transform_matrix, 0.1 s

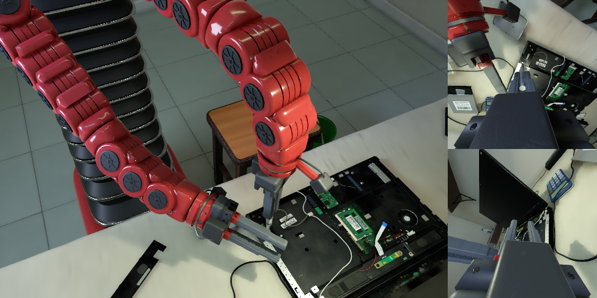R 761 173 111, 77 61 -16, 13 -40 -91, 24. L 691 198 132, 0 0 -100, -50 87 0, 10. Camera 1018 -49 763, -60 27 -75, 43 91 -1
right matrix: 0.621 0.131 0.772 0.761 -0.678 -0.403 0.614 0.173 0.392 -0.906 -0.161 0.111; gripper: 0.024
left matrix: -0.865 -0.501 0.004 0.691 -0.501 0.865 -0.003 0.198 -0.002 -0.005 -1.000 0.132; gripper: 0.010

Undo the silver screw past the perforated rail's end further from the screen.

right matrix: 0.623 0.129 0.772 0.761 -0.678 -0.404 0.614 0.173 0.391 -0.906 -0.164 0.111
left matrix: -0.866 -0.501 0.003 0.691 -0.501 0.866 -0.003 0.198 -0.001 -0.004 -1.000 0.130; gripper: 0.000
